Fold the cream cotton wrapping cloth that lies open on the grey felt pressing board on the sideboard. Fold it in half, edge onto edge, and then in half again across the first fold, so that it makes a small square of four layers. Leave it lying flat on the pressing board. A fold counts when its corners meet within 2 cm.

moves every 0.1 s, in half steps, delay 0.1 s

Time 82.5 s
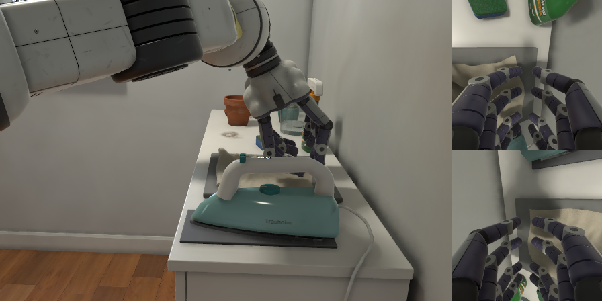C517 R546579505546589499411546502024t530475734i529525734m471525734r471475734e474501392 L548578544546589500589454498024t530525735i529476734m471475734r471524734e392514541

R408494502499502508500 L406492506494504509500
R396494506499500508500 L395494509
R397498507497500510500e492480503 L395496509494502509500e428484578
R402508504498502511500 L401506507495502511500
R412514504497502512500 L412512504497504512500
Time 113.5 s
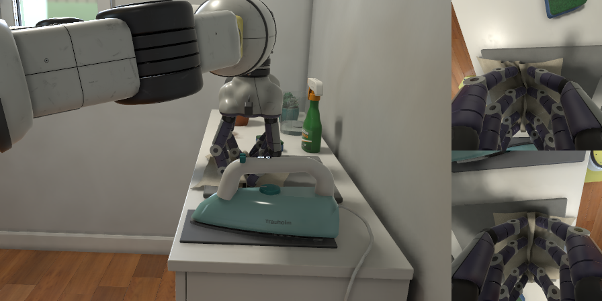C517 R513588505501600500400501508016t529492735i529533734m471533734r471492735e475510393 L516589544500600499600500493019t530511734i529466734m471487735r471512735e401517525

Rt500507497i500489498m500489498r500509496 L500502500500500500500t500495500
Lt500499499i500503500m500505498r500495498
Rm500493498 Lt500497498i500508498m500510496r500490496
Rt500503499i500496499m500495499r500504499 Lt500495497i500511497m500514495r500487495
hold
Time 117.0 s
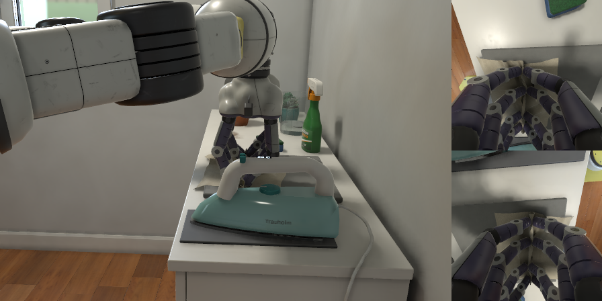C517 R513589505500600500400500508000t529499733i529524733m471525733r471500732e475510393 L516589544500600498600500492001t530502732i529476732m471487736r471512736e401517524

R498478501499498491500 L498480501499498491500
R497468500499498488500 L496468501497498490500
R498458501499498488500 L495460503496498488500
R500452500499498488500 L498454501495498486500
R502444499499500488500 L500446500495498486500
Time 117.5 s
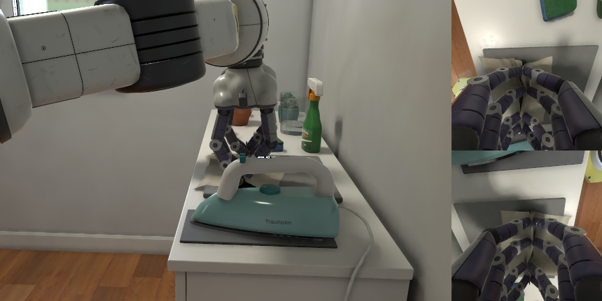C517 R513582505509600500401509506000t529499733i529524733m471525733r471500732e475505391 L516582544507600500600493493001t530502732i529476732m471487736r471512736e394518540

R504438499499500491500 L503440500496500488500
R512438499499498491500 L508438501496500488500
R522442499499498488500 L517442500496498488500e497484507
R533450498498498487500 L527448500497498490500
R543456499499498488500 L539456499499498488500
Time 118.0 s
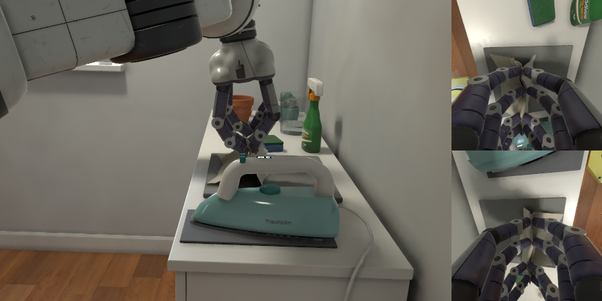C517 R516567505519598500402519505000t529499733i529524733m471525733r471500732e473495391 L518567544519598498598481495001t530502732i529476732m471487736r471512736e388515548

R550466498499498488500 L546464499499498488500
R550470498500498486500 L549470497501498487500
R548474498500498486500 L548472498501498484500
R543478499500500486500 L543476499501498484500
R537484500500500486500 L534482500501498484500
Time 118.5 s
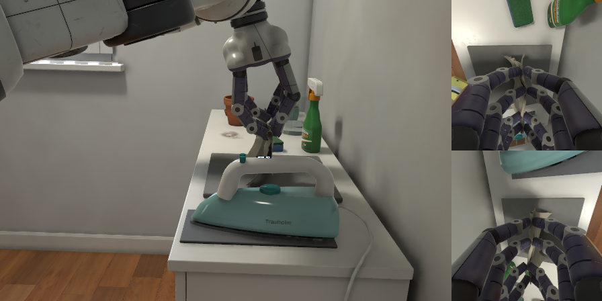C517 R529557504529596499404529503000t529499733i529524733m471525733r471500732e470490393 L530558544528596497596472497001t530502732i529476732m471487736r471512736e393509540

R527490500501498487500 L529488499501498487500
R519490499500498490500 L518490502500498490500
R512492499 L514494500500500493500
R506498501500500497500
R501500502500500497500
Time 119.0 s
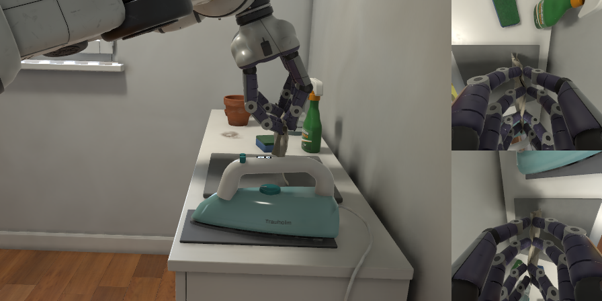C517 R536554504536593499407536502000t529499733i529524733m471525733r471500732e470489393 L537554544536593497593464498001t530502732i529476732m471487736r471512736e393508539

hold
hold
L500500500
R502502499
hold
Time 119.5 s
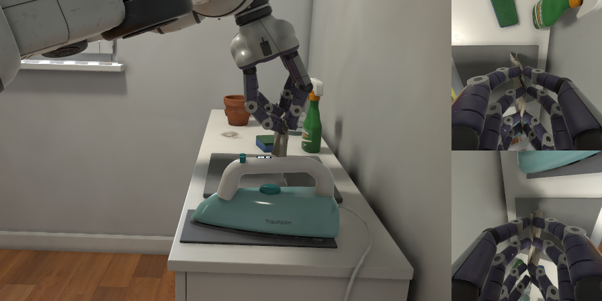C517 R536554504538593499407538502000t529499733i529524733m471525733r471500732e470489393 L537554544537593497593463498001t530502732i529476732m471487736r471512736e392509540

hold
hold
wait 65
R496502501 L496502501
R493506500 L493506500
R486510500 L487512502
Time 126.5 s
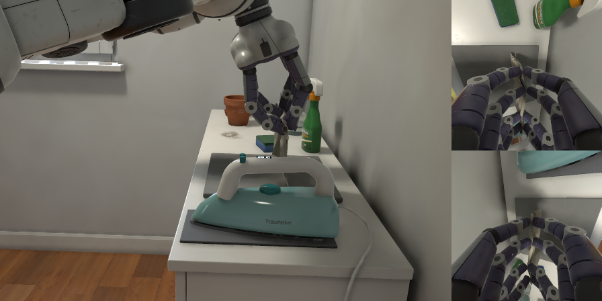C517 R536555504537593499407537502000t529499733i529524733m471525733r471500732e470489393 L536554544537593497593463498001t530502732i529476732m471487736r471512736e392509540

R483514500 L484516502500500497500
R476520500499500498500 L476520500
R471526501499500498500 L470524502498500497500
R464530501500500497500 L464528501
R460532502500500497500 L460534502498502497500
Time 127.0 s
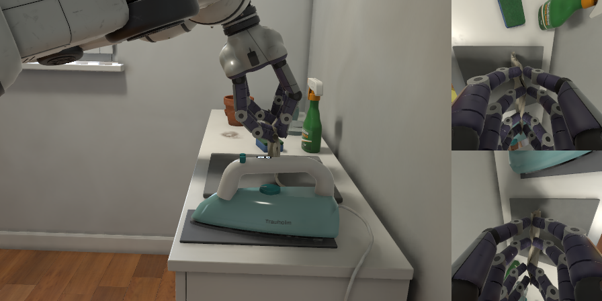C517 R530560504540592499408540502000t529499733i529524733m471525733r471500732e472489390 L531559544540592499592460498001t530502732i529476732m471487736r471512736e386515552

R452538502499500496500 L452538502497502495500
R444542504498500494500 L442544505495502493500
R435550502497500492500 L435550505496502491500
R432550502497500492500 L432552502496502491500
R432550502497500492500 L432552502494502492500
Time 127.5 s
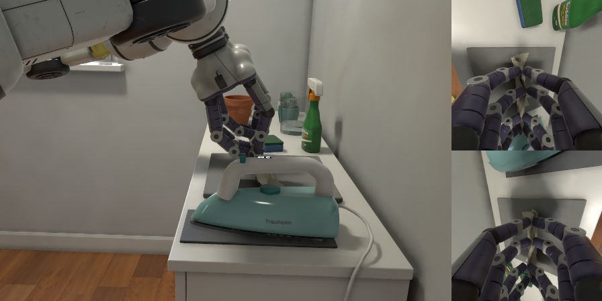C517 R516571504547588500412547502000t529499733i529524733m471525733r471500732e474490387 L517570545547588500588453498001t530502732i529476732m471487736r471512736e369528571

R435550502499500491500 L435550502494502492500
R444544504497500492500 L442544505495502493500
R455534503497502495500 L454536504497504495500
R466526500498502497500 L465526503497502495500
R474520501498500497500 L474522501498502497500
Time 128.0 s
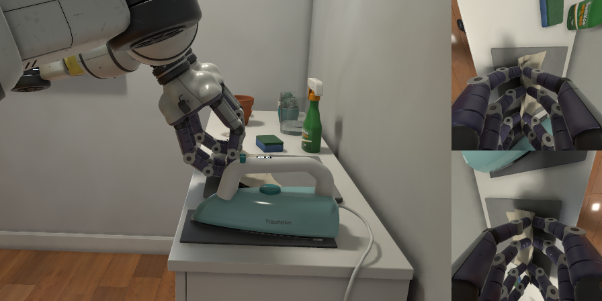C517 R502581505555583499417555502000t529499733i529524733m471525733r471500732e472491390 L502581545555584498584445498001t530502732i529476732m471487736r471512736e350540585

R478516501498500497500 L480516500498502497500
R484512502 L483512500
R493508500500500500500 L491506501499500498500
hold
hold
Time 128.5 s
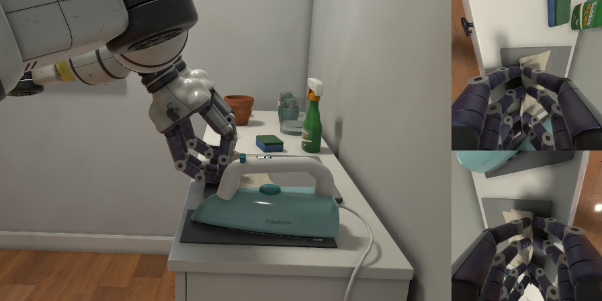C517 R498585505557582499418557502000t529499733i529524733m471525733r471500732e471492393 L498584545558581497581442498001t530502732i529476732m471487736r471512736e343544588

L500502500
L500502500
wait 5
R497496500t500499500i500497499m500496499r500501499 L497496500t500502500m500511495r500489495
R493494500t500487501i500501500m500501500r500488501 L494494502t500513502i500497501m500499497r500501497
R490492500t500473502i500507501m500506501r500473502 L491492501t500523502i500493502m500485499r500515498
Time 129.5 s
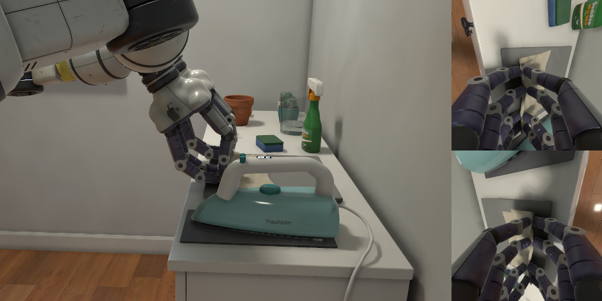C517 R497584505557582499418557502000t529499733i529524733m471525733r471500732e471492393 L498584545557582497582442498001t530502732i529476732m471487736r471512736e343544588

R491494501t500477501i500509502m500508502r500469503 L491496501t500523501i500491502m500480499r500520499
R496498501t500481501 L494498499t500519501m500481501r500519501
Li500497501m500491501
Rm500501500
Lt500501500r500501500
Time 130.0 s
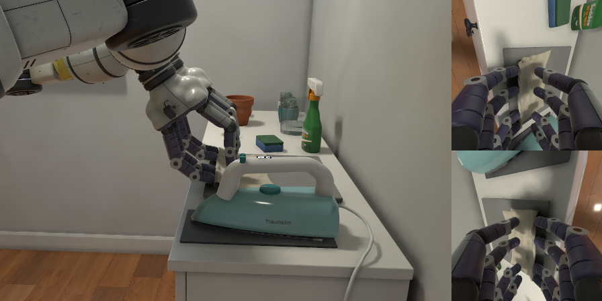C517 R496583505557582499418557502037t529469735i529532734m471532735r471468735e471492393 L496583545558582497582442498038t530532734i529467734m471468734r471532734e341544589

hold
R496498501 L496498501
R488496501 L490498500
R480494500e492488506 L481494501
R476492500 L476492500
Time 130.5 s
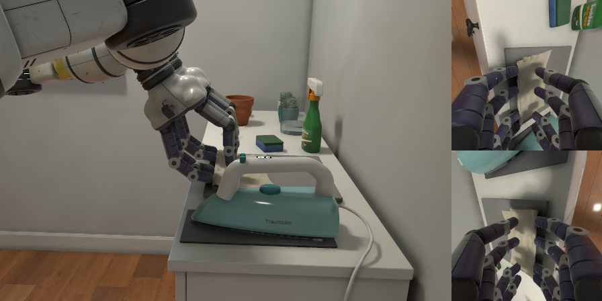C517 R494583505557582499418557502039t529468735i529532734m471532735r471467735e471491393 L495583545558582497582442498040t530533734i529467735m471467735r471533735e341544589

R471488501 L471488501
R467484502t500503500i500498500m500497500r500503500 L470484502t500498500i500503500m500503500r500498500
R471470501t500502499m500497499r500504499 L472470503498500504500i500503499m500504499r500497499
R481452501499500506500t500501500i500499500m500499500r500502500 L481452501499500508500t500499500i500502500m500502500r500499500
R501440502500500510500t500502499i500498499m500498499r500503499 L502438499501502512500t500499499i500503499m500503499r500498499
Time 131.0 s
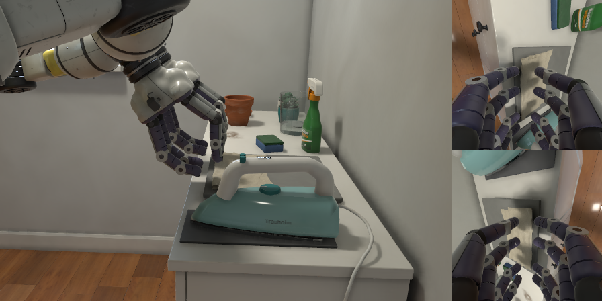C517 R487578505557582499418557502035t529470734i529531734m471530734r471470734e469488394 L488578546557582497582443499036t530531734i529469734m471470735r471531734e336543592

R524440500499502513500t500500501i500499500m500499500r500501500 L522440496502502513500t500499500i500501500m500501500r500500501
R549466499499502513500t500501500i500498500m500498500r500503500 L548466498500500514500i500502500m500502500r500499500
R569496500499500513500t500503499i500494498m500494498r500506498 L568496498500498514500t500496499i500505498m500506498r500495498
R579518500501500512500t500501500i500501500m500501500r500500501 L578518498502498513500t500500501i500500501m500501500r500499500
R582524501503500510500t500503499i500497499m500497499r500503499 L579524497503500510500t500499500i500501500m500502500r500498500
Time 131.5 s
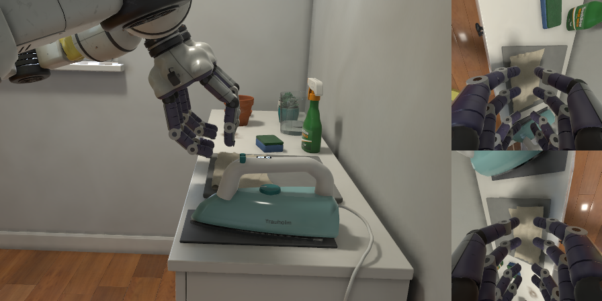C517 R496569505547588498412547502029t529472734i529527733m471527733r471474733e470486391 L497569545547588496588453498029t530528734i529473733m471474734r471528733e349533586

R572520500504500509500t500499501i500502501m500502501r500498501 L570520499503500510500t500501501i500498501m500498501r500502501
R559518500504498509500t500502500i500497500m500496500r500504499 L560516498504498509500t500498500i500502500m500502500r500499500
R543514499503498508500t500499501i500502501m500502501r500498501 L543512499505496507500t500499500i500500501m500499500r500500501
R529510499502500503500i500500501m500501501 L529510499504498502500r500499500
R517504500503500500500t500499500 L516506501503498500500i500499500
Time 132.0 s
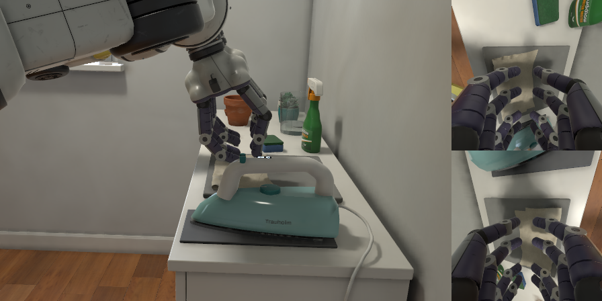C517 R511574505537593498407537502029t529473734i529527734m471526734r471474734e474493389 L512574545537593496593463498030t530528734i529472735m471474734r471529734e369529571

Lr500499500
hold
hold
R508518501 L510518497
R517534500 L518532494
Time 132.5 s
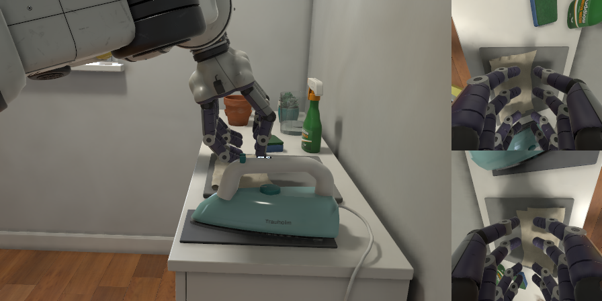C517 R513574505537593499407537502030t529472734i529528735m471528735r471473735e474494388 L513574545537593497593463498030t530528734i529472735m471473734r471528734e371528569

R523544498 L523544494
R522538496 L520540493
R510526497 L511528495
R503520500 L503520498
R498518501 L500516503
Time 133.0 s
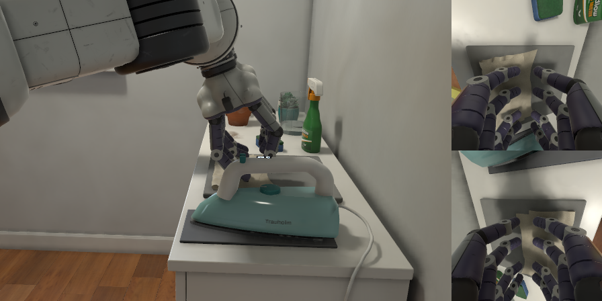C517 R517583505537593499407537502030t529472734i529528735m471528735r471473735e476499389 L518584543537593497593463498030t530528734i529472735m471473734r471528735e374532566

R498514501 L498512501
R500510500 L500508500
R500506500 L502506499
R503504500 L506506501
R508502501 L508504501
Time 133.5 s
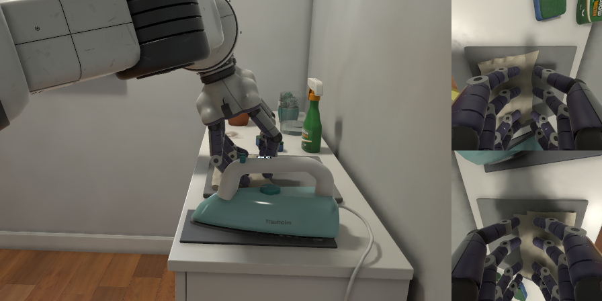C517 R517586505537593499407537502030t529472734i529527734m471528735r471473735e476501389 L518586544537593497593463498030t530528734i529472735m471473734r471528735e373533567

R515502504 L512500503
R518500504 L518500504
R521500505 L521500505
R523502505i500501500 L522500504
R523502505 L521500505
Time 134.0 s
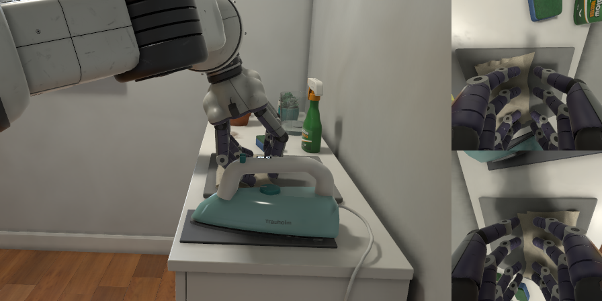C517 R521586506537593499407537502030t529472734i529527734m471528734r471473735e475502390 L522587545537593497593463498030t530528734i529472734m471473734r471528735e376533564

R521500505 L521500505
R520500503 L521500505
R518502504 L518500504
R513502505 L512500503
R508500504 L508500501
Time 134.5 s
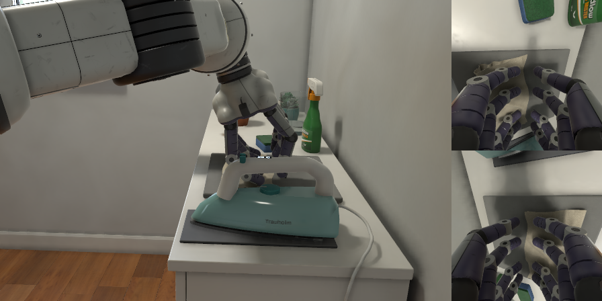C517 R526586507537593499407537502030t529472734i529528734m471528734r471473735e474503392 L527587546537593497593463498030t530528734i529472734m471473734r471528735e381531559

L504500502
hold
hold
hold
R502502499
R502500499 L500498500
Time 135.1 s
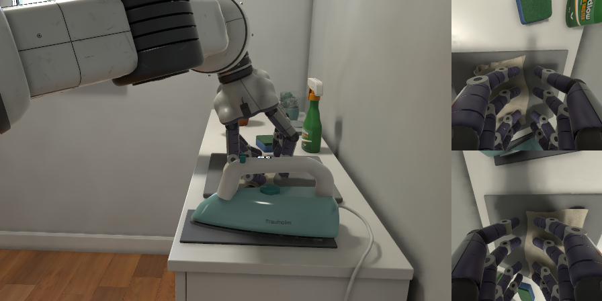C517 R527586508537593499407537502030t529472734i529528734m471528735r471473735e474503393 L528586546537593497593463498030t530528734i529472734m471473734r471528735e381531558

R500492500 L502492499
R498482501t500494500i500506500m500507500r500494500 L500482500t500503500i500497500m500497500r500503500
R493470500500500510500m500506500 L494470499500500510500
R486462500501500522500 L486464500501500522500
R472468498501500529500 L474468499501500529500
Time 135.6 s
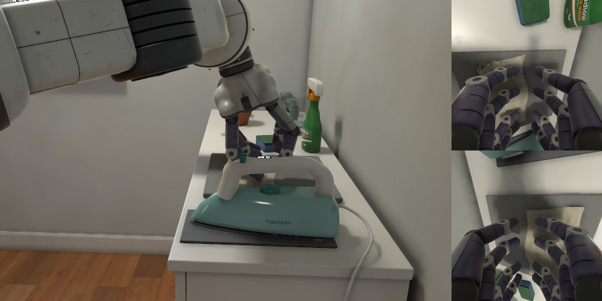C517 R526582508533594499406533502041t529467734i529533734m471533735r471468735e474502393 L527582546534594497594466498035t530530734i529470734m471470734r471530735e382528557

R456480500501500532500r500499500 L460478499503500532500m500499500
R447496501501500532500 L451492501504500534500
R450506499499502530500 L452504498504500534500
R462514498500502527500 L464512498504500529500
R476516500501500522500 L477516499503500525500
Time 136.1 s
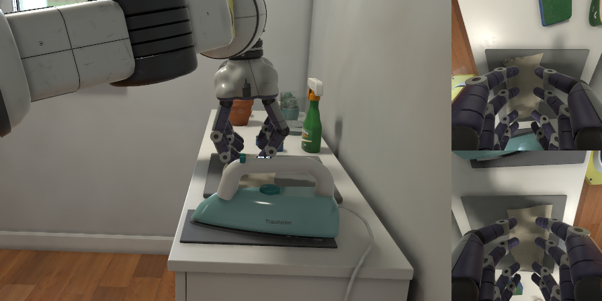C517 R513579507507600500400507502042t529466734i529534734m471534735r471466735e472504395 L515579546508600497600492497036t530531734i529469734m471469734r471531735e392518542

R488522501500500514500 L487520499503498518500
R496528501 L495524496
R498528501 L497528500
R500524500 L500526500
R502520499 L502520499
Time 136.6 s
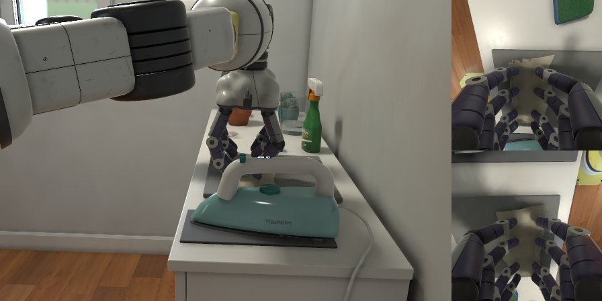C517 R510585508498600500400498503042t529466734i529534734m471534735r471466735e472509397 L512586546498600498600502498036t530531734i529469734m471469734r471531735e398516530

R500516500 L500514500
R500512500 L498512501
R500508500t500498500i500502500m500503500r500498500 L500510503t500504500i500496500m500496500r500504500
Rr500497500 L498506501
R497504500t500496500i500504500m500506500r500494500 L497502500t500507500i500494500m500494500r500506500
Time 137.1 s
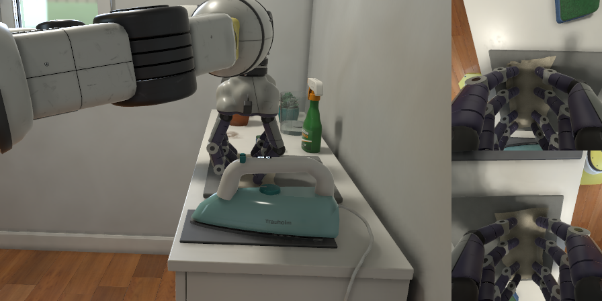C517 R511588508498600500400498503044t529465734i529535734m471534734r471466734e473511396 L513589546498600498600502498038t530532734i529468734m471468734r471532735e398519531

R497504500t500496500m500506500r500493500 L496502501t500507500i500494500m500495500r500505500
R497504500t500494500i500505500m500508500r500491500 Lt500509500i500492500m500494500r500506500
R498504501t500494501m500507500r500492501 L497502500t500509500i500490500m500495500r500506500
Rt500495501m500506500r500493501 L496502498t500508500m500496500r500506500
Rt500496501r500494501 Lt500505501i500494501r500505500
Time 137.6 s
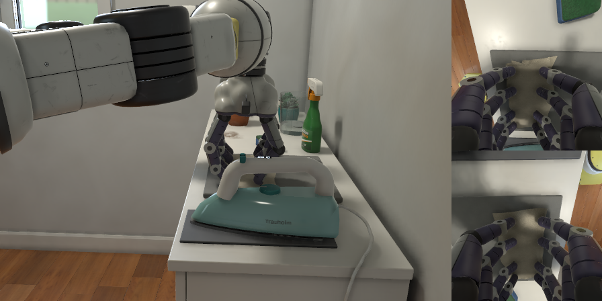C517 R510588508499600500400499503054t529460734i529540734m471543734r471460734e473511396 L512589546498600499600502498058t530543734i529459734m471460734r471540734e397519533

Rt500496501m500499500r500495501 L498502501i500498501m500501500r500501500
Rt500501500i500497500m500497500r500501500 Lt500497500i500504500m500506499r500494499
Rt500505499i500492499m500492499r500507499 Lt500493499i500509499m500510498r500489498
Rt500507498i500490497m500491498r500510498 Li500509498m500509498r500489498
Rt500507499i500492498r500509499 Lt500494499i500508499m500507499r500492499
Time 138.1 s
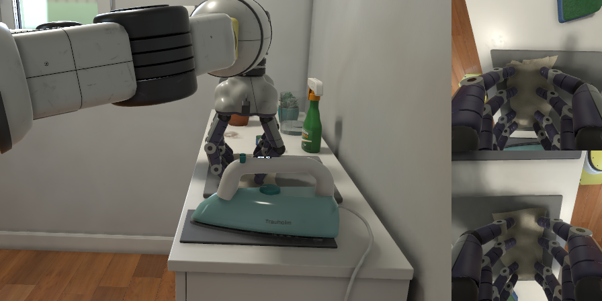C517 R510588508499600500400499503049t529461734i529536734m471540734r471460734e473511396 L511589546498600499600502498053t530541734i529463734m471465733r471535733e396520534

Rt500504500i500497500r500505500 Li500503500m500503500r500497500
Rt500501501i500500501m500500501r500501501 Lt500498500i500500501m500500501
Rt500500501i500501501r500499501 Lr500501501
Rt500501500m500500501r500500501
Rt500501500
Rr500499500 Lt500500501
R500498500i500501501m500501501 L500496500i500499501m500499501r500501501
R500492500 L500490500
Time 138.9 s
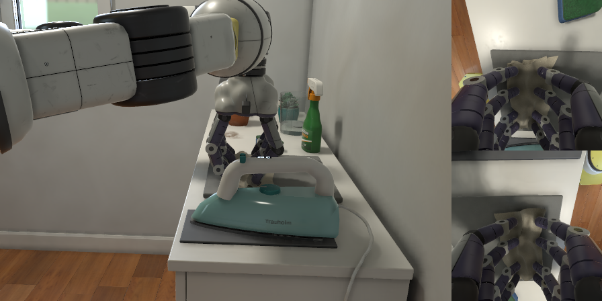C517 R510588508499600500400499503040t529466734i529532733m471535734r471467734e473511396 L511589546498600498600502498045t530537734i529467734m471469733r471532733e396520534

R497480500501500494500t500503499i500496499m500496499r500504499 L500482500500500493500t500496499i500504499m500504499r500495499
R496472501500500486500t500505499i500492498m500492498r500508498 L498474501498500484500t500493499i500509498m500509498r500491498
R498464501498500477500t500502501i500497500m500496500r500502501 L495468503498500477500t500496500i500504500m500504500r500496500
R503462500499500471500t500501502i500499502m500498502r500501502 L501462502496502471500t500497501i500502501
R513464498498500470500t500502502m500499502r500500502 L509462499495502469500t500498501i500500502m500498502
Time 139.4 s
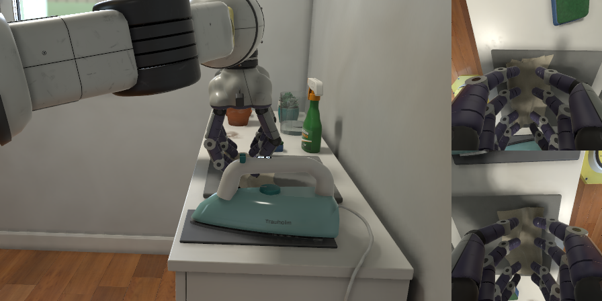C517 R510583508508600500400508503031t529470733i529527733m471531733r471471733e474506394 L512584546508600500600492498034t530532734i529472733m471474733r471526733e389521547

R522468499498498470500m500496501r500503501 L517468500494500467500t500496501
R524478500499498474500t500503499i500496499m500496499r500504499 L522478499493500470500t500499500i500502500m500502500r500498500
R520488498498500477500t500501500i500499500m500498500r500502500 L517488500494500475500t500496499i500507498m500507498r500493499
R512494499500500486500 L510492497496502484500t500499500i500501500m500501500r500500501
Li500499500m500498500
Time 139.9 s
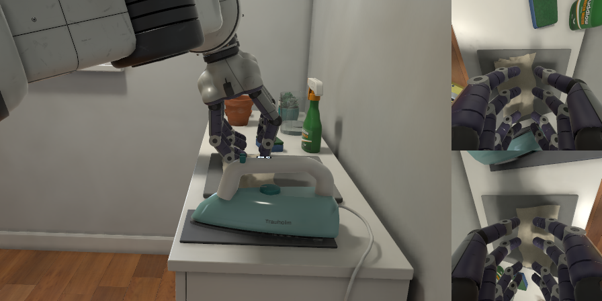C517 R516576507535594500406535502028t529473734i529526734m471528734r471473734e474497391 L517576546534594499594466498030t530529734i529473734m471474734r471526734e375526565

Ri500501500 Lm500496501r500504501
hold
L498500501
L500500500
L500500500502500499500
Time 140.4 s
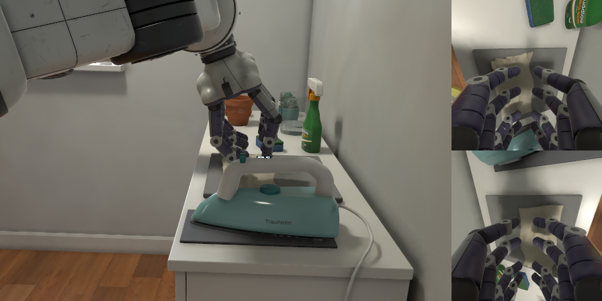C517 R517576507537593500407537502030t529472735i529528735m471528735r471473735e474496391 L517576546537593498593463497030t530528735i529472734m471472734r471527735e374527566

R500500500499500498500 L501502502502498499500
L501500502502498499500
hold
L500500500
hold
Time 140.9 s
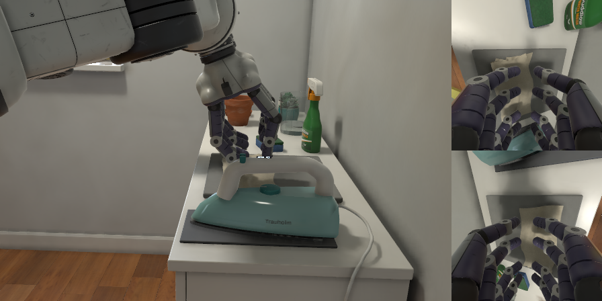C517 R517575507537593499407537502030t529472735i529528735m471528735r471473735e473496391 L518576546537593499593463498030t530528735i529472734m471472734r471527735e374527567

hold
R508506497 L506506501500496500500
R517514493 L511514505500490500500
R527524490 L517524507500488500500
R533528488 L520528508500486500500
R532524489 L519524506500486500500
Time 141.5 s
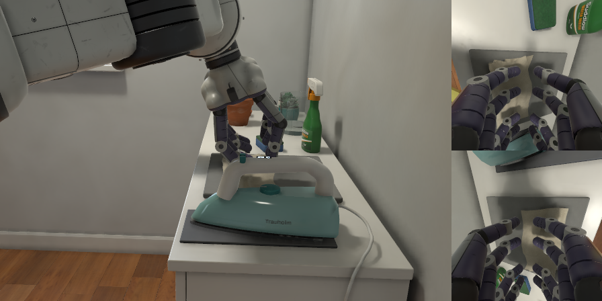C517 R521579506537593499407537502030t529472735i529528735m471528735r471473735e474498390 L520579547537593501593463504030t530528735i529472734m471472734r471527735e375528565

R525520490 L516520506502488499500
R514518495 L508518504
R506518498 L503520500502498499500
R500516500 L500516500
R498512501 L500512500
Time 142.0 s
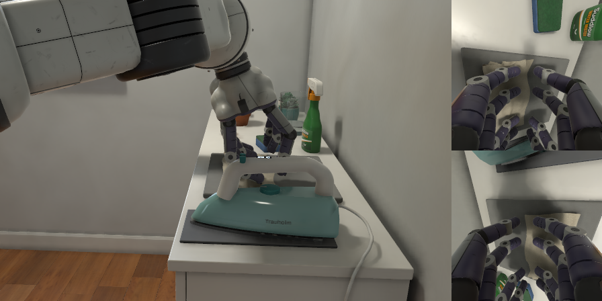C517 R525584504537593499407537502030t529472735i529528735m471528735r471473735e476501389 L523585548537593504592463511030t530528735i529472734m471472734r471527735e377530562

R498510501 L500510500
R500508500 L500510500
R500506500 L502506499500502500500
L504500499500506500500
L509500499500512500500
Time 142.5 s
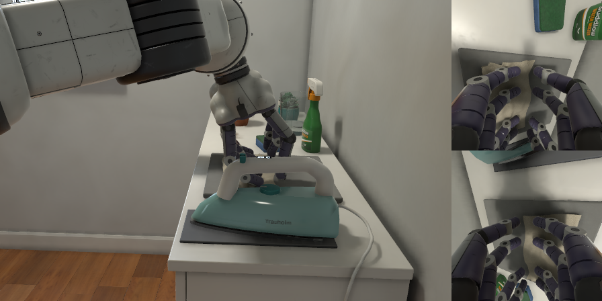C517 R525586504537593499407537502029t529472735i529528735m471528735r471473735e476502389 L523587548537593504592463509030t530528735i529472734m471472734r471527735e377531563

L512502499500516500500
L512500496500520500500
L513500498500520500500
L513500498500520500500
L513500498502520499500
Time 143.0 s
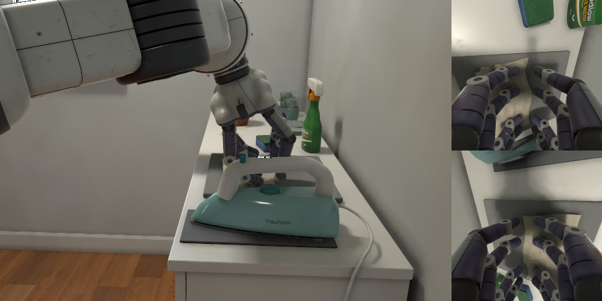C517 R525586504537593499407537502029t529472735i529527735m471528735r471473735e476502389 L526587547537593497593463494030t530528735i529473734m471472734r471527735e379531560

Ri500501500 L513500498500520497500
L512500499500518497500
L508500501500512500500
R500500500 L504500499500508500500
Rm500500499
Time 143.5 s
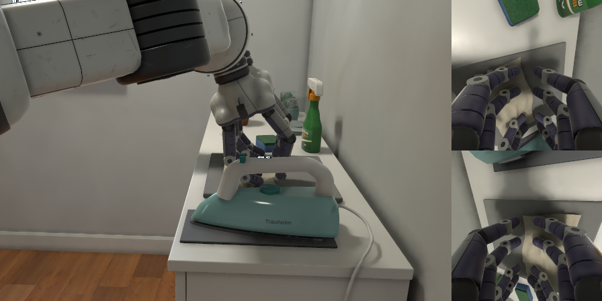C517 R525586505537593499407537502029t529472735i529528734m471528735r471473735e476502389 L529587547536593491591463480030t530528735i529473734m471472734r471527735e382530557

hold
hold
Rm500500501
hold
hold
L503500500500504500500
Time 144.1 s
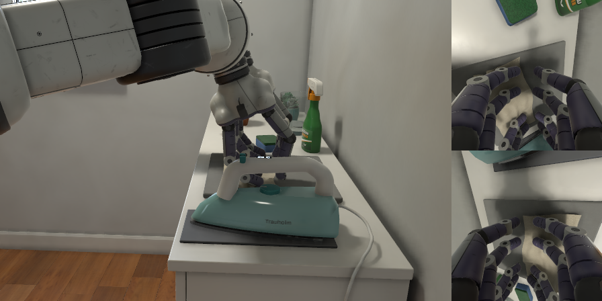C517 R525586505537593499407537502030t529472735i529528734m471527735r471473735e476502389 L529587547536593491590463479030t530528735i529473734m471472734r471527735e382530557

L504500499500506500500
Rm500501500 L506500498500508500500
L505500497500510500500
R500494500 L503494500
R500484500t500497500i500503500m500503500r500497500 L500486500
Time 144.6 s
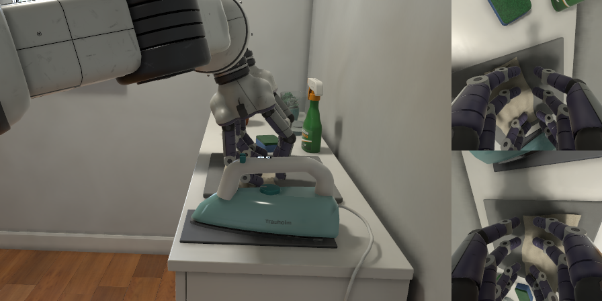C517 R525586504537593499407537502030t529472735i529528734m471528735r471473735e476502389 L530587546535593489589463473030t530528735i529473734m471472734r471527735e384530555

R493472497t500495500i500505500m500505500r500495500 L497482500500496500500
R485464493500500503500r500495500 L497486500498490501500
R471448484499500506500 L496488501498480504500
R455432475500502507500 L494486499496470505500t500503500i500496500m500496500r500504500
R437424464501502509500 L490478497496464508500t500515500i500484500m500484500r500516500
